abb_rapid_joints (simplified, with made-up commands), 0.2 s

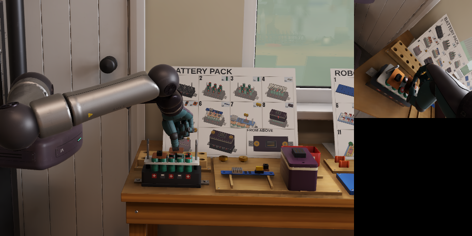R joints 69 91 103 108 -60 73 -65, 465 8 83, 22 5 -97, -15 99 2, 6, tips 18 32 106, 19 60 108, 6 45 63, -10 42 56, -22 42 51. Torso joints 571. Base. Camera 734 -1326 475, -20 96 -22, 98 20 1
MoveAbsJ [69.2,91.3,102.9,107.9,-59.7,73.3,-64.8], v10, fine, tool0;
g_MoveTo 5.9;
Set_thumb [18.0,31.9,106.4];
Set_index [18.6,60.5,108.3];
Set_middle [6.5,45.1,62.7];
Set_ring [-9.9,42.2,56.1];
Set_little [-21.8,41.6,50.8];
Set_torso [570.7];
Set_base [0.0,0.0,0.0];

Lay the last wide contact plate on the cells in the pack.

MoveAbsJ [69.5,91.9,102.4,108.2,-60.1,72.8,-65.0], v20, fine, tool0;
g_MoveTo 0.0;
Set_thumb [18.0,38.6,102.7];
Set_index [19.1,51.7,104.4];
Set_middle [6.5,45.2,62.6];
Set_ring [-10.4,41.7,56.7];
Set_little [-21.0,40.8,51.5];
Set_base [-0.1,0.0,0.0];
